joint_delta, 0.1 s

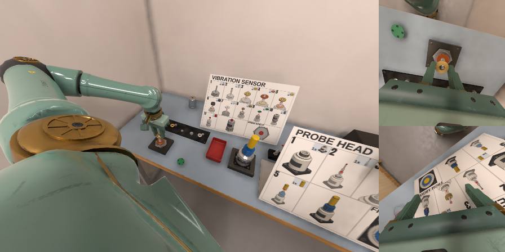R joints 121 33 -119 80 -96 97 -173, 547 -226 250, 0 0 -100, -5 100 0, 110. L joints 66 102 -85 127 103 -80 73, 273 457 86, 0 0 -100, -39 92 0, 31. Torso joints 367. Base. Head 48 45. Camera 111 61 546, 47 53 -71, 74 -67 0

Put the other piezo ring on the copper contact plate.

L496498494499490510499496 B500500500
